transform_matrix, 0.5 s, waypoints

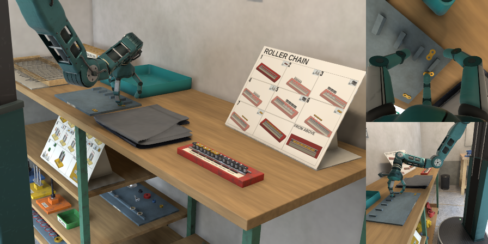R 595 71 34, 20 5 -98, -24 -96 -10, 77, tips 0 -48 153, 41 24 153, -38 22 151. Base. Camera -835 -966 551, 83 45 -33, 49 -87 3
matrix: 0.949 -0.245 0.197 0.595 -0.260 -0.964 0.053 0.071 0.177 -0.101 -0.979 0.034; gripper: 0.077; thumb: 0.000 -0.048 0.153; index: 0.041 0.024 0.153; middle: -0.038 0.022 0.151
base: 0.000 0.000 0.000

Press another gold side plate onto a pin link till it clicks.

matrix: 0.949 -0.245 0.197 0.584 -0.260 -0.964 0.054 0.069 0.177 -0.102 -0.979 0.045; gripper: 0.078; thumb: 0.000 -0.045 0.153; index: 0.038 0.022 0.153; middle: -0.039 0.023 0.152
